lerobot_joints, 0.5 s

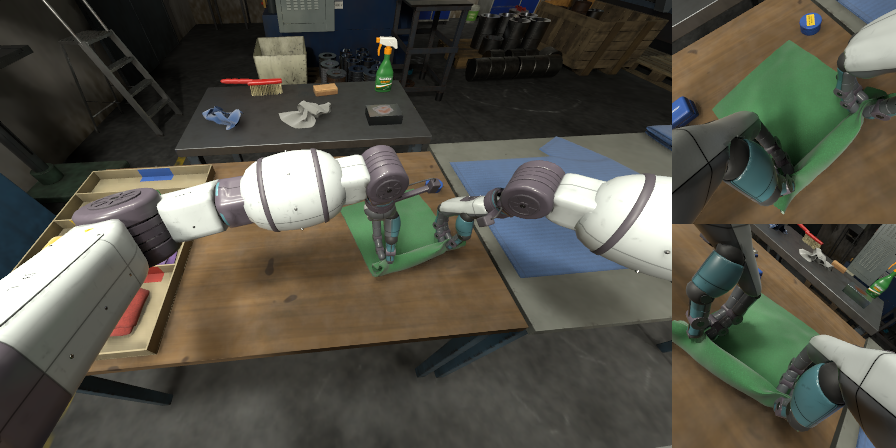R joints 66 77 -58 122 62 -56 28, 574 -349 849, -18 -3 -98, 93 33 -18, 2, tips 24 48 152, 30 72 154, 6 70 153. L joints 92 15 -84 103 65 -89 86, 548 -177 850, -55 -9 -83, -84 4 55, 0, tips 23 -45 154, 31 -66 154, 6 -64 153. Torso joints 454. Base. Head -6 50. Camera 205 -8 1406, 63 -6 -77, -10 -100 0
{"right_j1.pos": 65.9, "right_j2.pos": 77.1, "right_j3.pos": -57.6, "right_j4.pos": 121.6, "right_j5.pos": 62.0, "right_j6.pos": -56.4, "right_j7.pos": 28.2, "right_grip.pos": 2, "right_thumb_x.pos": 24.1, "right_thumb_y.pos": 48.4, "right_thumb_z.pos": 151.5, "right_index_x.pos": 29.6, "right_index_y.pos": 71.9, "right_index_z.pos": 153.9, "right_middle_x.pos": 5.7, "right_middle_y.pos": 70.5, "right_middle_z.pos": 152.9, "left_j1.pos": 92.3, "left_j2.pos": 15.4, "left_j3.pos": -83.5, "left_j4.pos": 102.6, "left_j5.pos": 64.8, "left_j6.pos": -89.1, "left_j7.pos": 86.1, "left_grip.pos": 0, "left_thumb_x.pos": 22.7, "left_thumb_y.pos": -45.0, "left_thumb_z.pos": 153.5, "left_index_x.pos": 30.8, "left_index_y.pos": -65.8, "left_index_z.pos": 154.2, "left_middle_x.pos": 6.0, "left_middle_y.pos": -63.9, "left_middle_z.pos": 152.8, "t1.pos": 454.3, "forward.pos": 0.0, "left.pos": 0.0, "turn_left.pos": 0.0, "pan.pos": -5.7, "tilt.pos": 50.5}

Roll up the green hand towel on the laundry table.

{"right_j1.pos": 73.1, "right_j2.pos": 67.1, "right_j3.pos": -57.9, "right_j4.pos": 110.9, "right_j5.pos": 73.7, "right_j6.pos": -77.7, "right_j7.pos": 21.7, "right_grip.pos": 0, "right_thumb_x.pos": 25.1, "right_thumb_y.pos": 71.0, "right_thumb_z.pos": 142.7, "right_index_x.pos": 29.5, "right_index_y.pos": 54.4, "right_index_z.pos": 147.8, "right_middle_x.pos": 6.7, "right_middle_y.pos": 63.5, "right_middle_z.pos": 150.9, "left_j1.pos": 92.2, "left_j2.pos": 15.4, "left_j3.pos": -83.5, "left_j4.pos": 102.6, "left_j5.pos": 64.9, "left_j6.pos": -89.1, "left_j7.pos": 86.1, "left_grip.pos": 0, "left_thumb_x.pos": 24.3, "left_thumb_y.pos": -74.4, "left_thumb_z.pos": 141.3, "left_index_x.pos": 28.8, "left_index_y.pos": -48.4, "left_index_z.pos": 146.8, "left_middle_x.pos": 6.7, "left_middle_y.pos": -59.3, "left_middle_z.pos": 150.5, "t1.pos": 454.1, "forward.pos": -0.1, "left.pos": 0.0, "turn_left.pos": 0.0, "pan.pos": -5.7, "tilt.pos": 50.4}
